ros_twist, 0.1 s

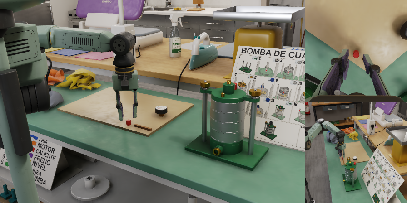R 586 -26 55, 0 0 -100, 62 -78 0, 34. Base. Camera -210 -719 495, 75 55 -36, 58 -81 -4

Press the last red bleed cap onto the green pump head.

twist: {linear: {x: 0.003, y: 0.000, z: -0.060}, angular: {x: 0.00, y: 0.00, z: 0.00}}
gripper: {position: 0.034}
cmd_vel: {linear: {x: 0.000, y: 0.000}, angular: {z: 0.00}}
